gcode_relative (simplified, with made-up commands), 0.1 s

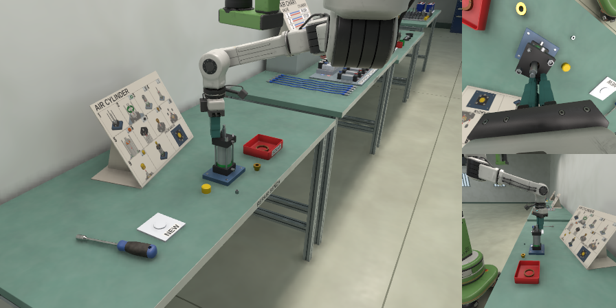R 848 -103 160, 0 0 -100, -83 56 0, 9. Base. Camera -52 676 684, 65 -61 -45, -68 -73 1

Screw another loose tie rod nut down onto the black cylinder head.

G91 G1 X0.0 Y0.0 Z0.0 A0.0 B0.0 C0.0 S24.1
